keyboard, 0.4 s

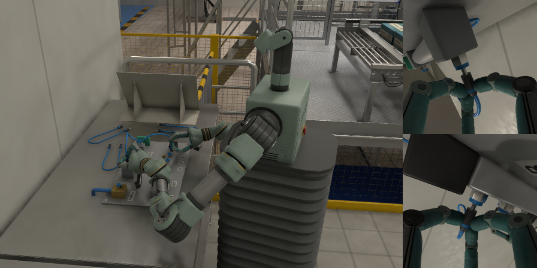R -138 830 1520, -97 18 -16, 15 -9 -98, 7, tips 0 -17 132, 5 6 130, -7 7 130. L -301 809 1370, -63 19 75, -74 15 -66, 7, tips 0 14 132, 4 -9 131, -8 -9 131. Base. Camera 912, 0 46 89, 100 0 0

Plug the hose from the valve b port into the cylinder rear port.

R> f5 z5 thumb 0 2 -2 index -3 -2 -5 middle 3 -2 -6 L> f5 z11 thumb 0 -2 -2 index -2 1 -4 middle 2 0 -4
